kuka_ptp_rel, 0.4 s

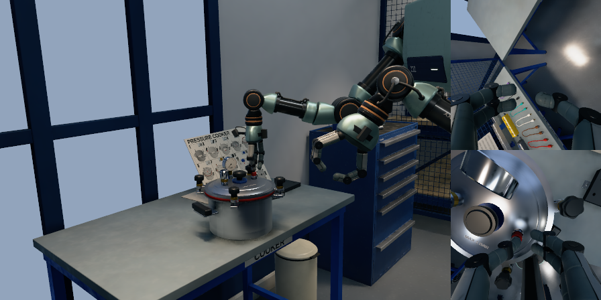R joints 35 -1 70 -1 -105 110, 592 -229 212, 0 0 -100, -34 -94 0, 14, tips 0 -16 146, 12 15 147, -12 15 146. L joints -12 28 141 19 -90 21, 438 282 316, 58 0 -81, -81 0 -58, 25, tips 0 22 130, 12 -20 131, -12 -20 130. Torso joints 941. Base. Camera 598 1138 556, 7 -98 -20, -100 -6 -4

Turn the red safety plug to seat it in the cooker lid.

R: PTP_REL {A1 0.74, A2 -0.09, A3 1.85, A4 -0.09, A5 -2.56, A6 -0.01}
R: GRIP(14.0)
L: PTP_REL {A1 -0.13, A2 0.13, A3 0.09, A4 0.03, A5 0.10, A6 0.12}
